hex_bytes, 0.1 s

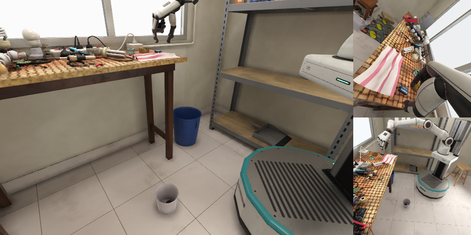R -76 73 1051, -10 97 22, -93 -1 -37, 28, tips 21 32 177, 22 100 178, 9 62 105, -14 57 94, -31 56 84. Camera 899, 1 48 88, 100 -2 0

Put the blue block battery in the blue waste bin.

80183C8287DB7B7784CB3800800800800800800800800800800800800800800800
